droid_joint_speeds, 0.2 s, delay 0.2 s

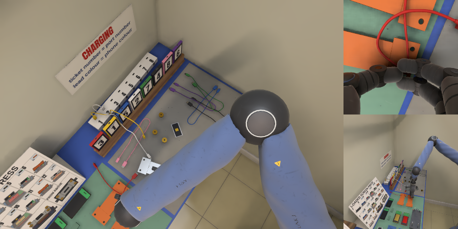R joints -22 118 -2 117 -55 12 -111, 551 -619 840, 0 0 -100, -55 -84 0, 0, tips 0 -8 158, 15 4 160, -15 4 159. Torso joints 597. Base. Camera 427 -610 1880, -8 -35 -94, -98 19 1

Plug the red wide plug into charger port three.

[0.00, 0.00, 0.00, 0.00, 0.00, 0.00, 0.00, 1.00, 0.000, 0.000, 0.000, 0.000, 0.000, 0.000, 0.000, 0.000, 0.000, 0.000, 0.000, 0.000, 0.00]
